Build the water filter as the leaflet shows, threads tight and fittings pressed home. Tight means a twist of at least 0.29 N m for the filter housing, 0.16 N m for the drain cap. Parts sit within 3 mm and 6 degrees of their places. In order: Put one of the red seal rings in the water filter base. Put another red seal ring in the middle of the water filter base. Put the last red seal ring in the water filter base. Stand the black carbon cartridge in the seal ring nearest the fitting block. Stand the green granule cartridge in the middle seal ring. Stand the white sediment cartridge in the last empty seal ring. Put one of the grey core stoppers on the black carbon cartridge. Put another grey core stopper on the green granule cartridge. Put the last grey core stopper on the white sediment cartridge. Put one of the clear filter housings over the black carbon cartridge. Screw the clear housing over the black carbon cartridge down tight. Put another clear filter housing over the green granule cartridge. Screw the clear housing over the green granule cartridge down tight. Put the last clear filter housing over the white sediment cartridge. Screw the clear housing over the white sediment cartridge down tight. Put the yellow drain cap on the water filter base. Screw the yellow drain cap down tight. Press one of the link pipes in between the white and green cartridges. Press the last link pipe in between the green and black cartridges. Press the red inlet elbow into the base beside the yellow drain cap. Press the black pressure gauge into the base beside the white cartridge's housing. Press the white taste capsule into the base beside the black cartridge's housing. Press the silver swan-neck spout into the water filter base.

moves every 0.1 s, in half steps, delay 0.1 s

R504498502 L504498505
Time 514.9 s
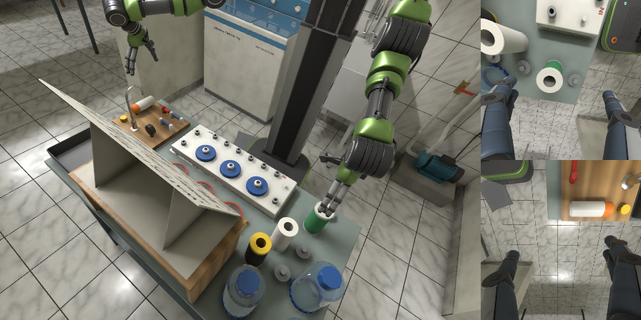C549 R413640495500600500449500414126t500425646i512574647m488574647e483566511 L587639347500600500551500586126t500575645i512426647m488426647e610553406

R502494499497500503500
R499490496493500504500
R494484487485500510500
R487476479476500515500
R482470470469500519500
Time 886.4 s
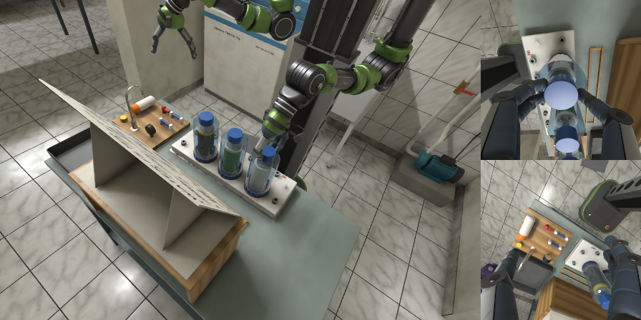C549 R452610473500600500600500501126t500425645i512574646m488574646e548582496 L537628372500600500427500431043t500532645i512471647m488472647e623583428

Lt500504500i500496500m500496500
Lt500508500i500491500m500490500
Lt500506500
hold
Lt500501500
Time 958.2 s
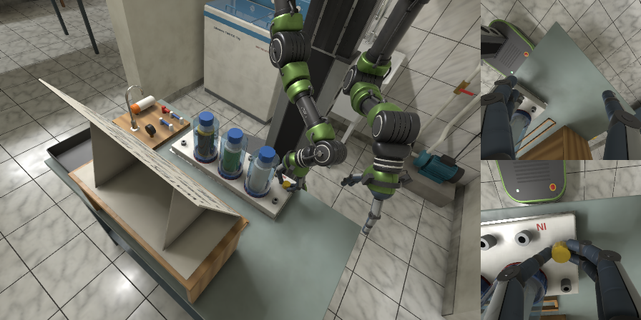C549 R564671373500600500580500440019t500480645i512516646m488517647e549579436 L599635335500600500504500400126t500575645i512427647m488427647e618598434

R501500501500516500500
R500500503500526500500
R500498503500538500500
R499498501500554500500
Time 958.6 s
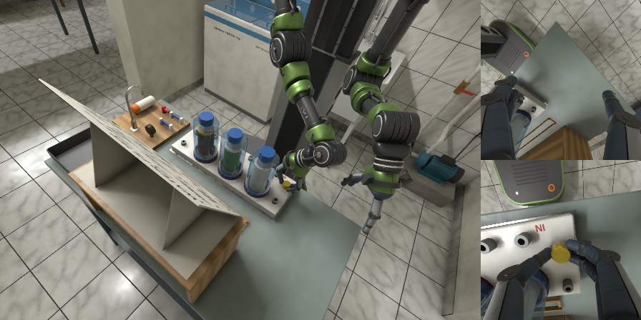C549 R564671373500600500576500435019t500480645i512516646m488516646e549578435 L599635335500600500504500400126t500575645i512427647m488427647e618598434

R499498501500570500500t500512496i500492498m500489497
R499500501500580500500t500511496i500494498m500490497
R499500501500586500500t500512496i500492498m500489497
R499500501500588500500t500514495i500491497m500488496
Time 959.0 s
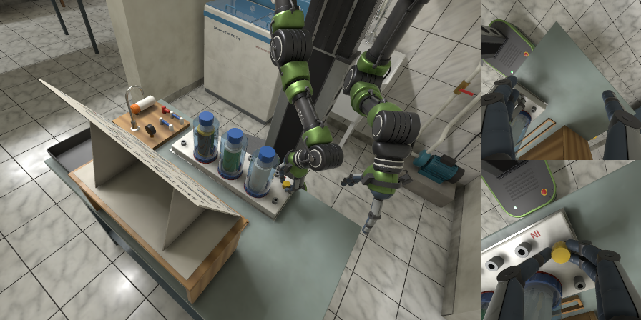C549 R564671373500600500551500414019t500480645i512516646m488516647e548576431 L599635335500600500504500400126t500575645i512427647m488427647e618598434

R500500503500588500500t500515495
R499500501500588500500
R499500501500588500500
R499498501501588499500
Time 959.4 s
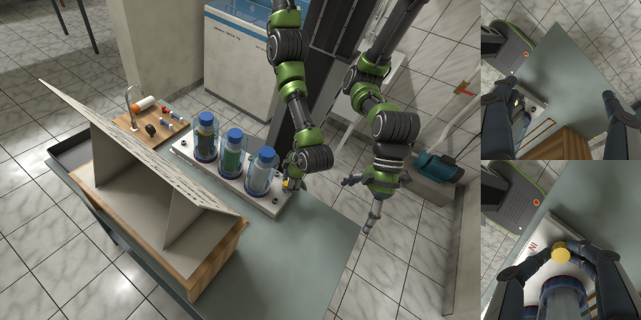C549 R564671373500600500506500400019t500480645i512515646m488516647e545576430 L599635335500600500504500400126t500575645i512427647m488427647e618598434

R500498503501586499500
R500498503500576497500
R500498503499560499500
R500498503499540499500
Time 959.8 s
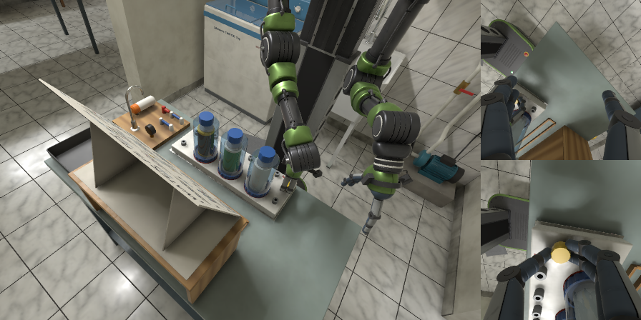C549 R564671373500600500461500408019t500480645i512515646m488516647e540580434 L599635335500600500504500400126t500575645i512427647m488427647e618598434

Rt500510497i500495498m500491497
hold
hold
R500500503500500500500i500494498
